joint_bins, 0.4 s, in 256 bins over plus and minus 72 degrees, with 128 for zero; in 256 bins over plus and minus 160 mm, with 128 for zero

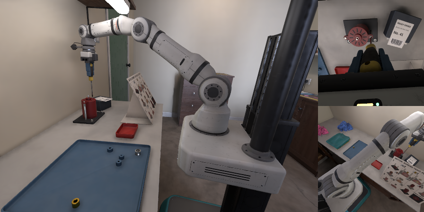R joints 14 52 44 0 84 -27, 750 -175 1047, 1 0 -100, 22 -98 0, 33. Torso joints 484. Base. Camera 156 613 1164, 19 -93 -31, -97 -22 6

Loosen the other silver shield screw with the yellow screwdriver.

128 129 126 127 129 193 56 128 128 128 128
